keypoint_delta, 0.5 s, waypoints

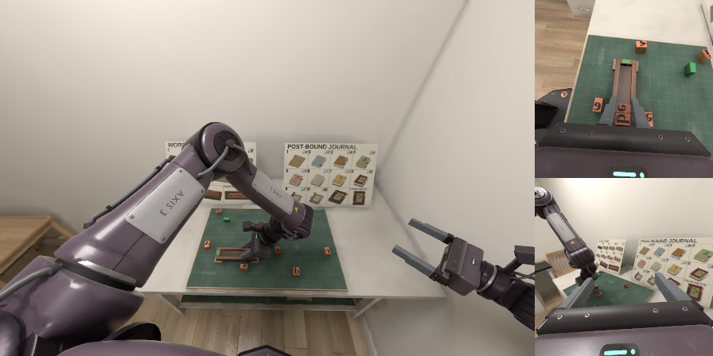R 346 399 238, -67 8 74, 75 5 66, 110. L -82 623 315, -61 79 1, 2 0 100, 25. Base. Camera 1475, 0 66 76, 100 0 0

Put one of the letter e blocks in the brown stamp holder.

R500500500500500500500500500 L499500500502501514502501484
